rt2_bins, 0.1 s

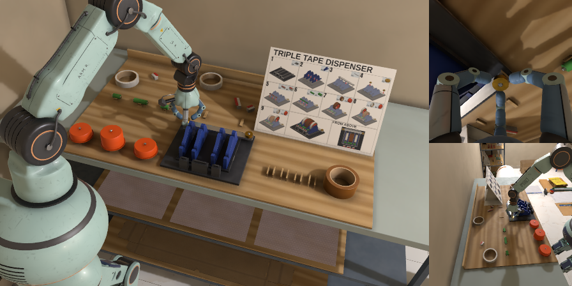R 457 -206 44, -1 1 -100, 96 29 0, 34, tips 0 -25 132, 22 12 132, -22 13 132. Base. Camera -607 -635 1035, 69 21 -69, 32 -95 3

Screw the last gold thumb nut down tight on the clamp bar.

0 128 128 128 128 128 128 202 128 132 129 125 126 129 131 126 129 128 128 128
